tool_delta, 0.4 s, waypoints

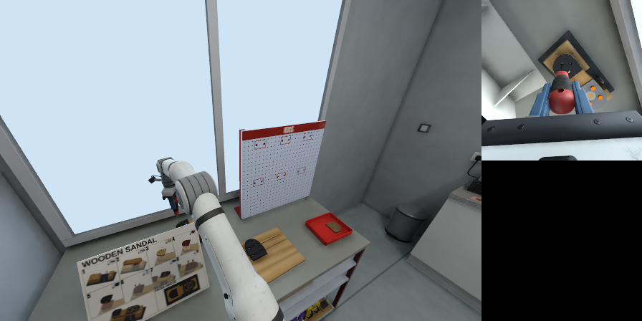R -340 565 656, -1 100 0, -2 0 100, 31. Base. Camera 843, 0 43 90, 100 0 0

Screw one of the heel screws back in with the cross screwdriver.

R499501502499500617491
